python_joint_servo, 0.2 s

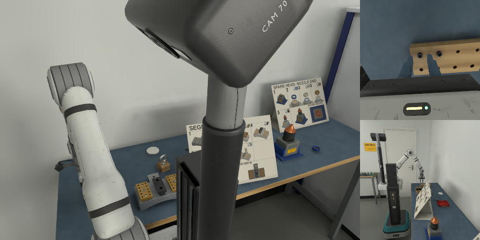R joints 83 37 115 0 28 -81, 117 -478 67, 0 -1 -100, -3 -100 1, 31. Torso joints 588. Base. Camera 79 369 806, -36 -81 -47, -91 41 0
arm.servo_j([1.452, 0.639, 2.002, 0.000, 0.493, -1.421])
arm.gripper.move(0.031)
torso.move(0.588)
base.move(0.000, 0.000, 0.000)

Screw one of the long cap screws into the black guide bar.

arm.servo_j([1.453, 0.669, 2.001, 0.001, 0.463, -1.422])
